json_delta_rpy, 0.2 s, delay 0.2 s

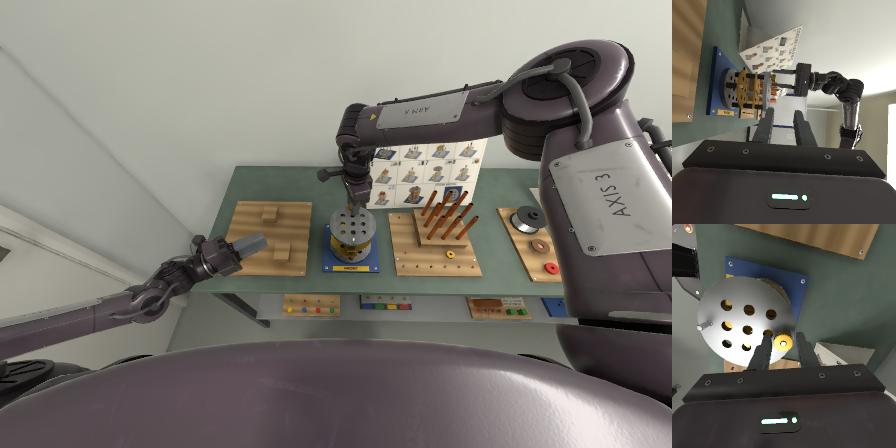R 556 -51 1020, 0 0 -100, 96 28 0, 35. L 416 197 1051, 48 -88 0, 0 0 100, 28. Base. Head 0 56. Camera 127 2 1562, 56 0 -83, 0 -100 0

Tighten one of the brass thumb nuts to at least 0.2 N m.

{"right": {"grip": 0.13}}
